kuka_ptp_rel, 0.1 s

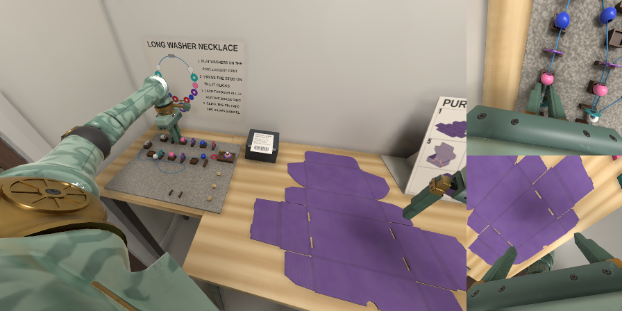R joints 116 39 -94 105 -113 113 -151, 467 -162 176, 0 0 -100, 0 -100 0, 110. L joints 47 66 -21 64 113 -120 -39, 462 601 25, 6 -12 -99, -91 -42 0, 13. Torso joints 299. Base. Head 38 42. Camera 147 52 453, 58 46 -67, 62 -79 0

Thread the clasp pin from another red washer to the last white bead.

L: PTP_REL {A1 -0.16, A2 0.06, A3 0.04, A4 0.10, A5 0.05, A6 0.10, A7 0.01}
